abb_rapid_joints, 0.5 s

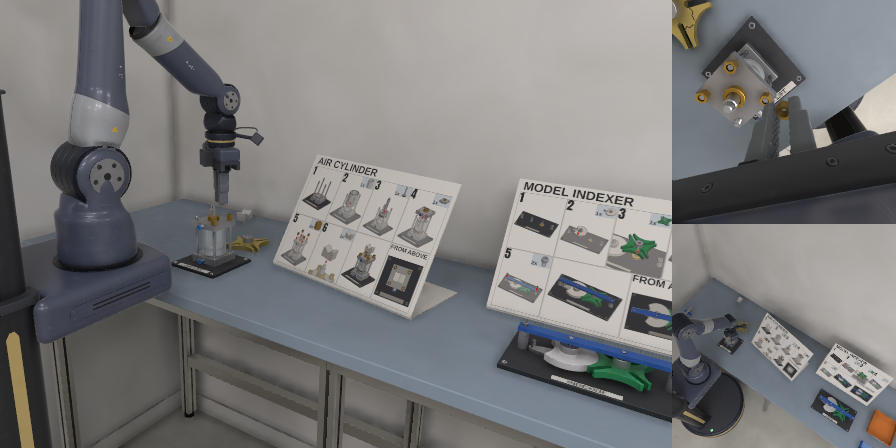R joints 10 14 115 0 51 -165, 356 -53 186, 0 0 -100, -43 -90 0, 12. Torso joints 581. Base. Camera -598 -909 523, 83 47 -30, 51 -86 5
MoveAbsJ [10.2,14.5,115.1,0.0,50.7,-164.6], vmax, fine, tool0;
g_MoveTo 12.0;
Set_torso [581.2];
Set_base [0.0,0.0,0.0];

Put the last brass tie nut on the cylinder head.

MoveAbsJ [10.3,14.5,115.1,0.1,50.7,-164.7], vmax, fine, tool0;
g_MoveTo 0.3;
Set_base [19.3,63.1,0.0];
